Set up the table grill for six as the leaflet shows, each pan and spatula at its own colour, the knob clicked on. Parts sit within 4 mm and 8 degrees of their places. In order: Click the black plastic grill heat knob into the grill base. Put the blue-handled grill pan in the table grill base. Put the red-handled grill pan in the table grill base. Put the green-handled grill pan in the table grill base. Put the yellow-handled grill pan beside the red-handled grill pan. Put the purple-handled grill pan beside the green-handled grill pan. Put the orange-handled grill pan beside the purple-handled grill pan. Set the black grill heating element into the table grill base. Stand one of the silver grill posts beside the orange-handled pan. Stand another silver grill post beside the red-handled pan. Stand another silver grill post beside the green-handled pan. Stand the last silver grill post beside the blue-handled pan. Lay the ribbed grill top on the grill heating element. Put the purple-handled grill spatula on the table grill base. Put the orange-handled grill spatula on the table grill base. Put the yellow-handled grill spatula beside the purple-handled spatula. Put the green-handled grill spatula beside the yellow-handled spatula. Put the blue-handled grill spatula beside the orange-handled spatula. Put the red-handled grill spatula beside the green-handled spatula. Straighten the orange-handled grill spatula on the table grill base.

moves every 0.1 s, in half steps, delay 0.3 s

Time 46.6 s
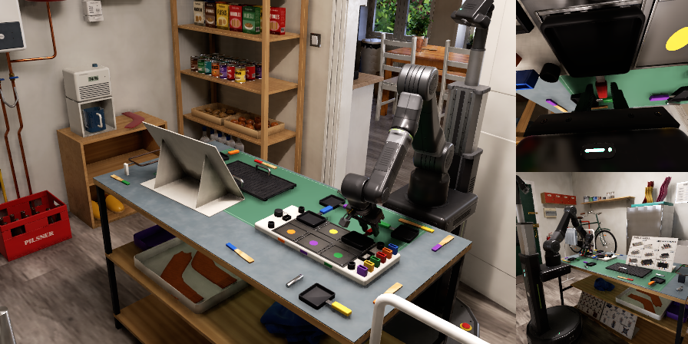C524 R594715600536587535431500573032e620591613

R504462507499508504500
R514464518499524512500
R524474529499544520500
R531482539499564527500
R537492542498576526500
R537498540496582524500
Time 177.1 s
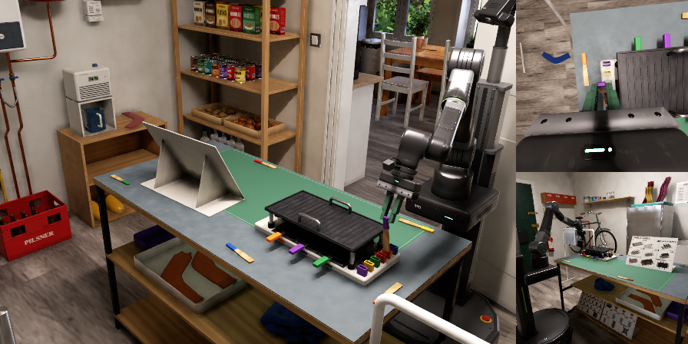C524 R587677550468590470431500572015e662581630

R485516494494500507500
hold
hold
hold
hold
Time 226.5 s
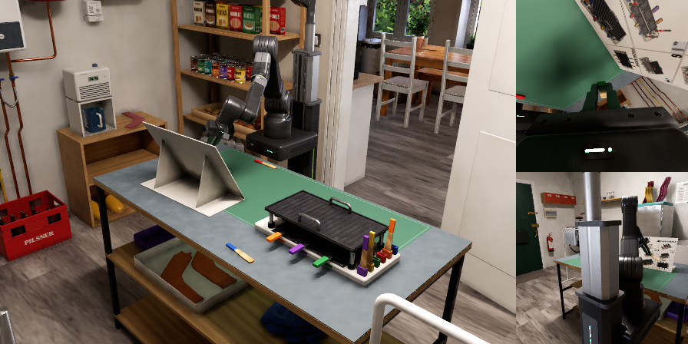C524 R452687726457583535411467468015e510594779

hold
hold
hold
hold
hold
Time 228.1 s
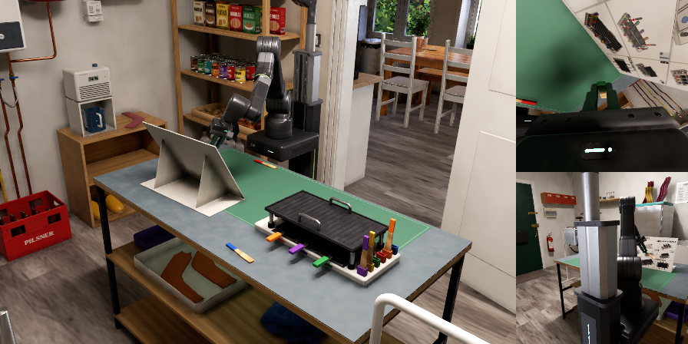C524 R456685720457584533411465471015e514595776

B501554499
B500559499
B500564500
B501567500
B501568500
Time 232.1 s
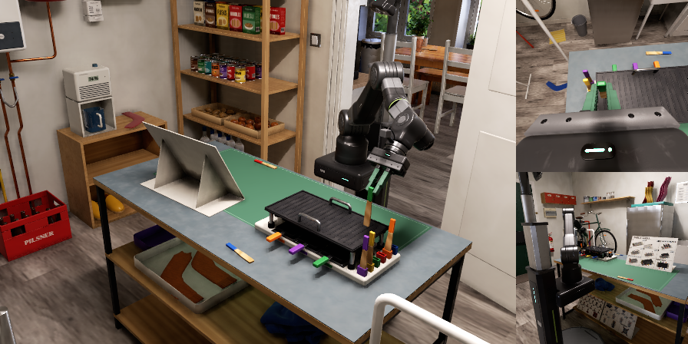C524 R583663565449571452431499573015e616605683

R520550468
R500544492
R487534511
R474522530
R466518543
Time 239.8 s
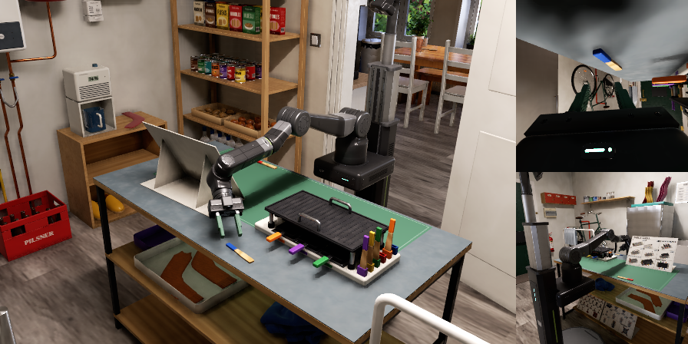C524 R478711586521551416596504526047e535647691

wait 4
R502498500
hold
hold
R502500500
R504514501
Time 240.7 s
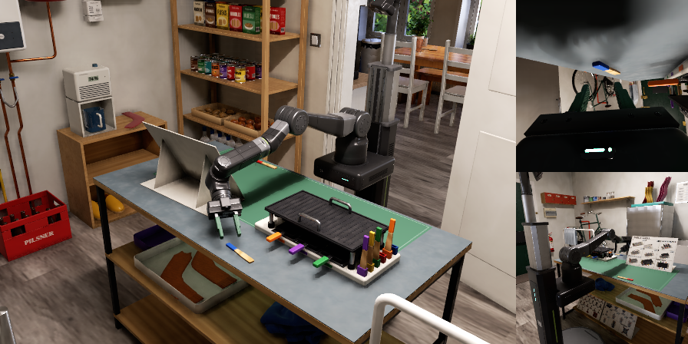C524 R477713589522550416597500526047e533647693

R504530499
R502536499
R502530500
R501520502
R501514502
hold
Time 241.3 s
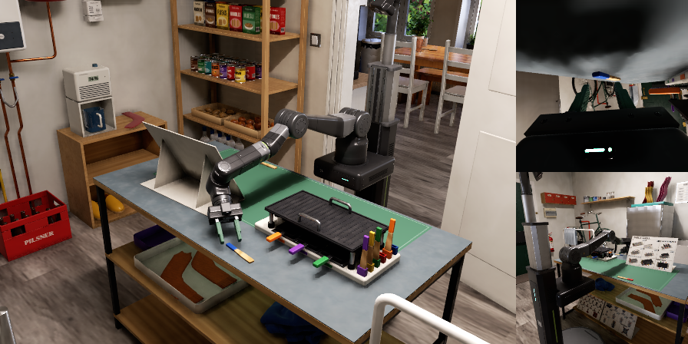C524 R478719589523550416597500526047e532651692

hold
R502498500500502500460
R502498500500502500460
R501498502500500500460
hold
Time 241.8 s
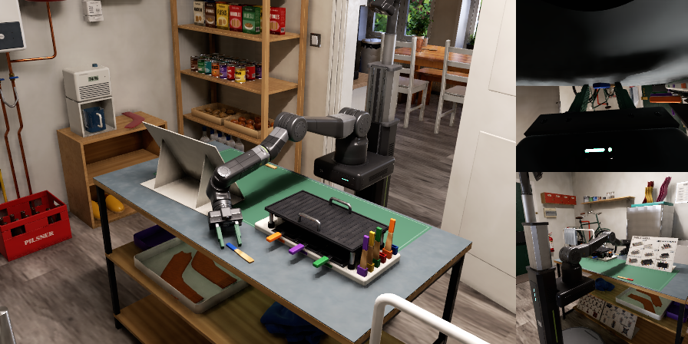C524 R478722589523550416597500526047e532653692

R501498502500500500465
hold
hold
hold
hold
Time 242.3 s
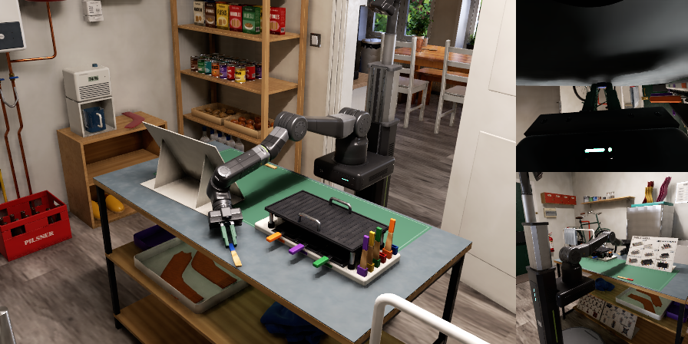C524 R478722589522550416597500525015e532653692

hold
R502480500500500502500
R504456501501498504500
R516432500501494513500
R532418496501492521500
R553412487503490530500
R569414478505486536500
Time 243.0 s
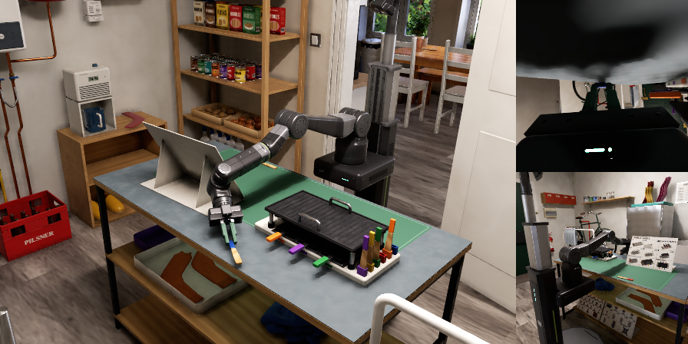C524 R478718589522550416597501526015e533649692

R581418473508482541500
R588424471510478544500
R594430472510476548500
R595434475510474550500
R599438476512472550500
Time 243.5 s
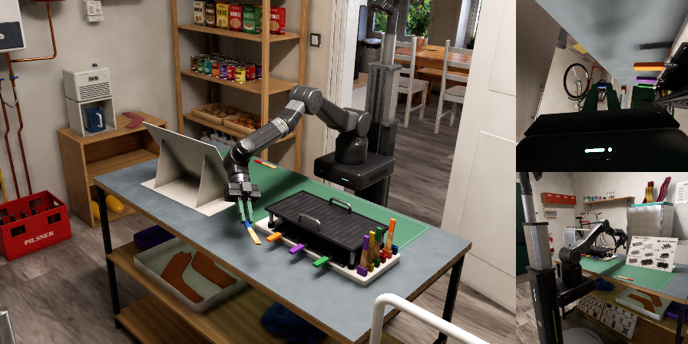C524 R493696584515559420589528537015e547624692

R600444474514470551500
R601448474516468551500
R601450476518466552500
R602450479518464552500
R602452481520464551500
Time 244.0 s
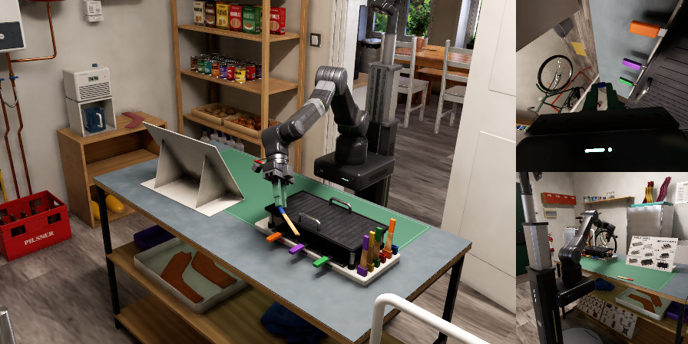C524 R519678576504571430555557561015e569607690

R602456481523462547500
R602456481524462545500
R603458483522462543500
R607458486523464541500
R608458488526464537500
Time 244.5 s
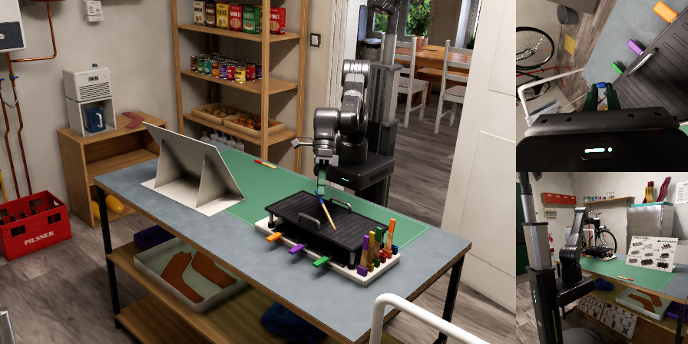C524 R547666570489582444500557582015e590602687

R610460491527466534500
R613462496523468531500
R615464500522470526500
R606474513519476521500
R591488523516480518500
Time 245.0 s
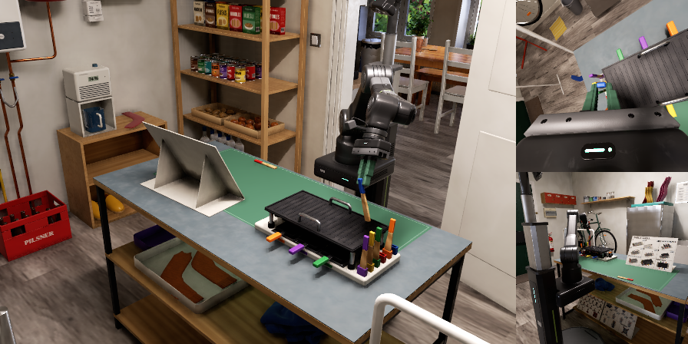C524 R577655565474587457454528584015e608606681

R563498535513484514500
R539512543510490509500
R517532531
R505548514502498500500
R501558502
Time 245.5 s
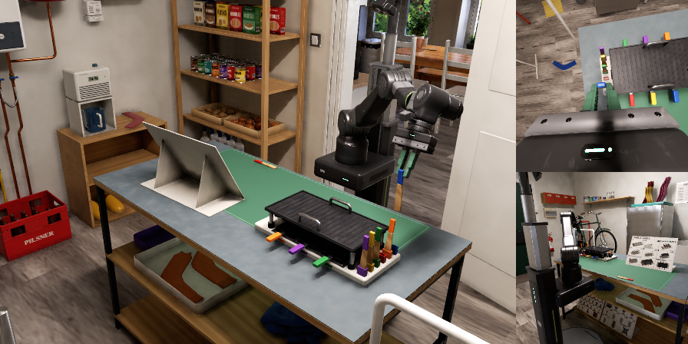C524 R603650569465587465433503574015e623608681

R500558498
R500556500
R501556502
R501556504
R501556504
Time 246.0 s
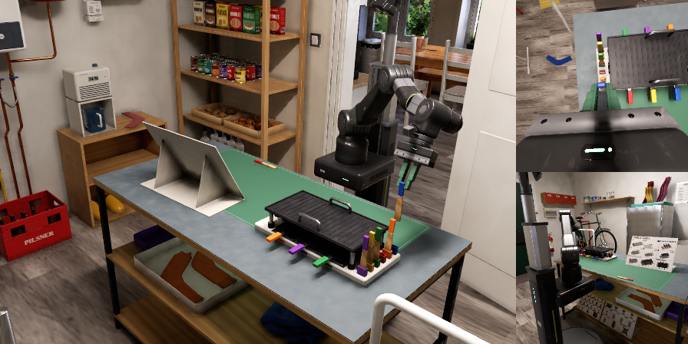C524 R605663572464587467431499572015e624605683

R499548504
R499536504
R501518504
hold
hold
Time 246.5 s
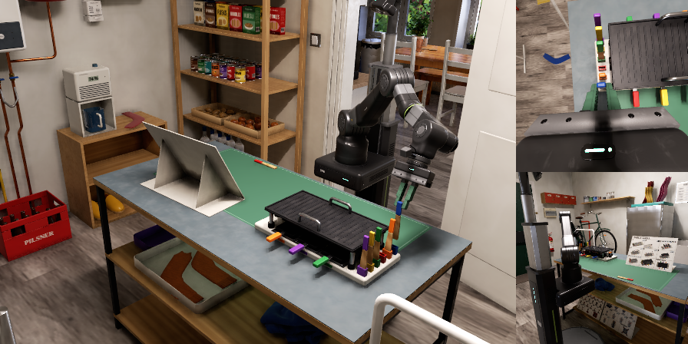C524 R605678572464587467431499572015e624608682

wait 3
R499498504
R497498503
R497496503
hold
hold
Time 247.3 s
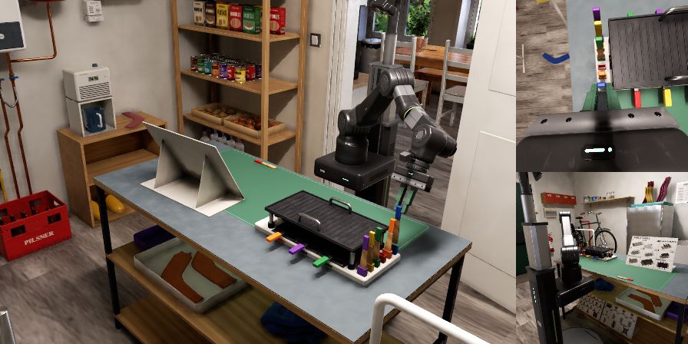C524 R606681572465587467431500572015e624608681

hold
R501500502498500500500
R501504502498500501500
R501504502498500501500
R501506504498500501500
R499506504
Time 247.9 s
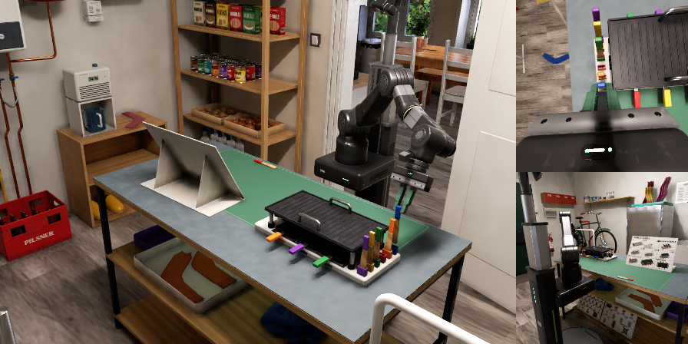C524 R605681572465587467431500573015e624608681

R500508502498500500500
R500510502
R500498502
hold
R501492504
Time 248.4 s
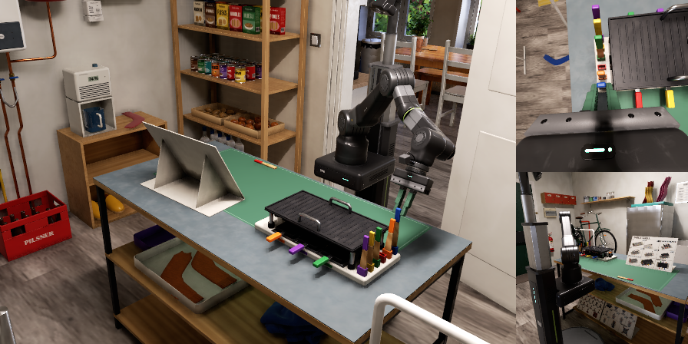C524 R605683572464586465431501572015e624608682

hold
hold
hold
hold
R500496502
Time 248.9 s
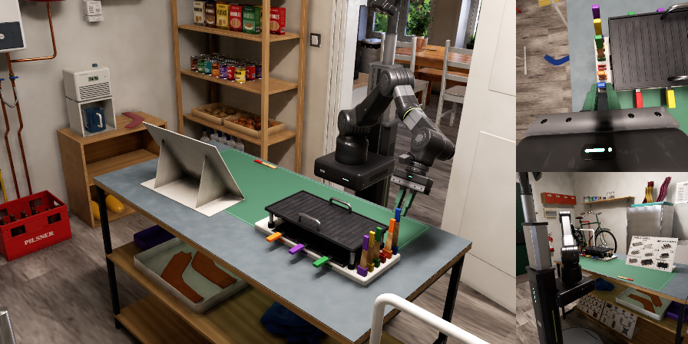C524 R605683572464586465431501573015e624608682

R498494501
R498498501
R498504501
R500508502
R500510502
R501510502
R501510502
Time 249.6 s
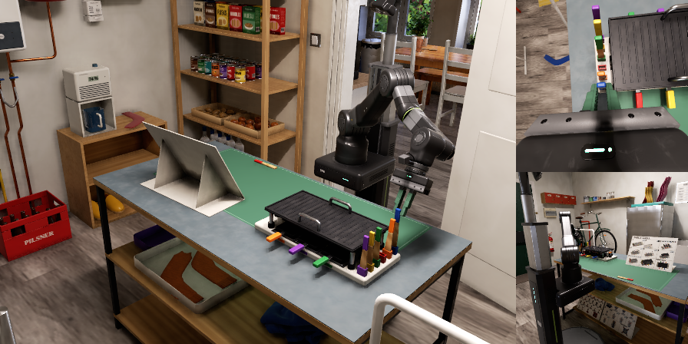C524 R605683572464587465431501573015e624608681

R501508502
R501508502
R501508504
R499508504
R499508504500500500500
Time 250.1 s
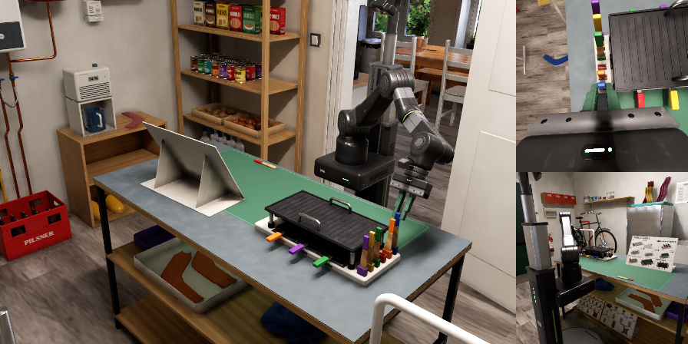C524 R605687572464586465431501573015e624609681

R500508502
R501506502
hold
hold
hold
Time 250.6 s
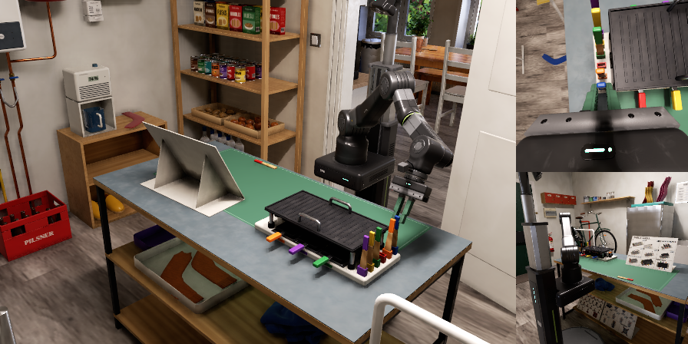C524 R605690572464587465431500573015e624610680

R500500502500500500514
R500500502500500500513
hold
hold
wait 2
R503490505
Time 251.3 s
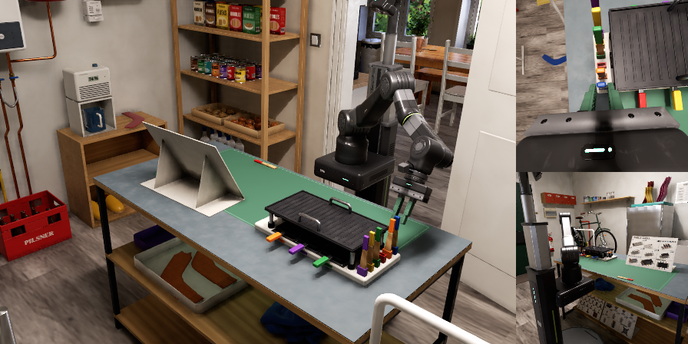C524 R605690572463586465431500573029e624610680

R508472510
R509458515
R508456518500502498500
R498462531499502498500
R480472555498504493500
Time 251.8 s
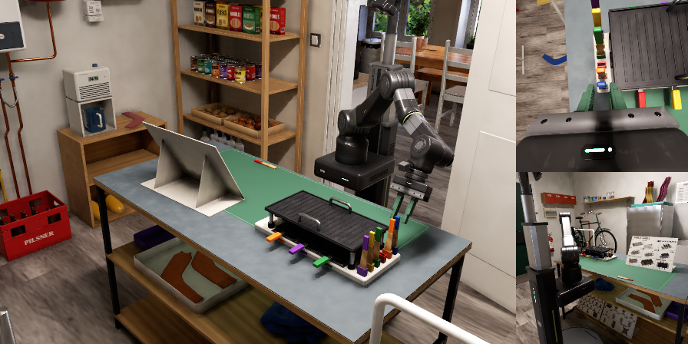C524 R606688573464586465431500573028e625609681

R461480579495508488500
R449490596491510485500
R442496607492512483506
R441500611491512479500
R441504609491514477500
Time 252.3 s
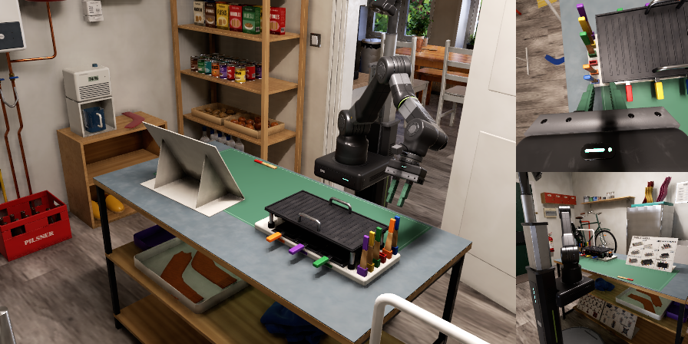C524 R602679584467587464434506575028e621596692

R443508611492516475500
R444510614492516473500
R446508614490516473500
R447508612491518471500
R445510610493520469500
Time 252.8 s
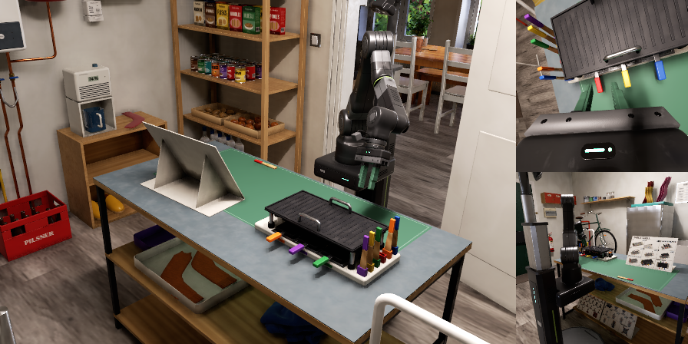C524 R587680613480589459447525581034e610578714

R444512607494520467500
R443514609494518467500
R443516609496518466500
R444514606497520464500
R445514604497520464500
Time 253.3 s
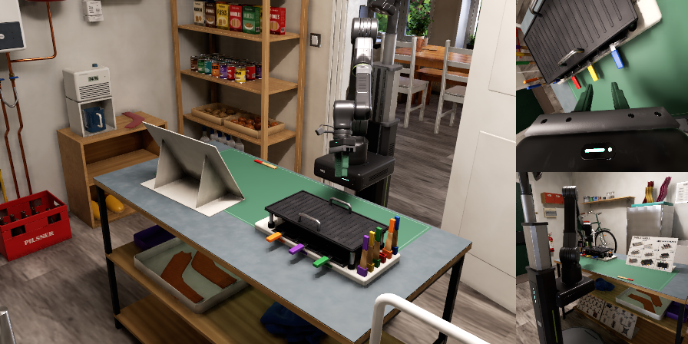C524 R572683644498589454471544585034e602570734

R444514606499518465500
R446514608501518463500
R445514610501518463500
R443518611501516463500
R441522609501516463500
